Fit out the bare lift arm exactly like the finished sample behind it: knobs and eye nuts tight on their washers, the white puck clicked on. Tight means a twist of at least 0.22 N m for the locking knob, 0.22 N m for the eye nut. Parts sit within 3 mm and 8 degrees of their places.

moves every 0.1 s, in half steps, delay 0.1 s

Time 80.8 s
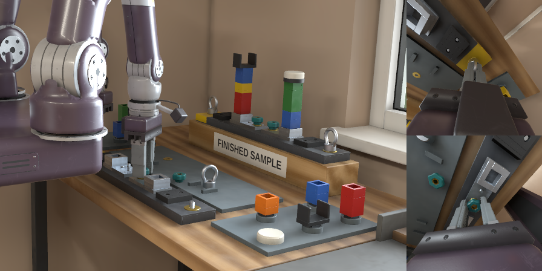C512 R470594603500600499459499409031e461472579 L434591660500600501407500538019e417468642

R498500498500614500500
R498500500500606500500 L498498498500498500500
R498500500500564500500
R498500500500522500500
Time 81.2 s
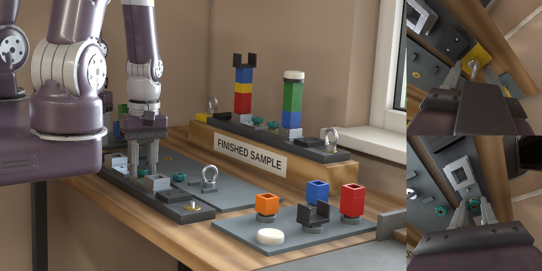C512 R470594603500600499404499471031e461472579 L434591660500600501407500537056e417468642

hold
hold
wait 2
L499498496
hold
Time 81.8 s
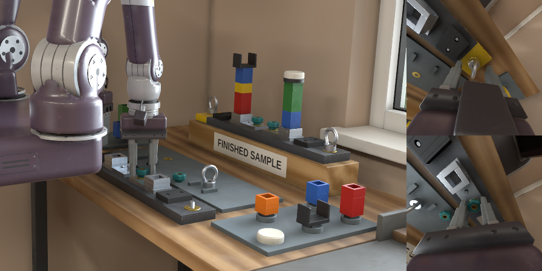C512 R470594603500600499402499481031e460472579 L434591660500600501407500537056e417468642

hold
hold
L500500498500456500500
R498498500500498500515 L500500498500410500500
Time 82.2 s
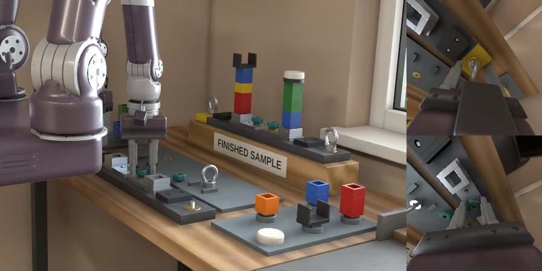C512 R470594603500600499402499481031e460472579 L434591660500600501405500532056e417468642

R498498500500498500511 L498498500500396500500
L498498500500394500500
L500498498500394500500
R500500498502490500500 L500498498500396500500
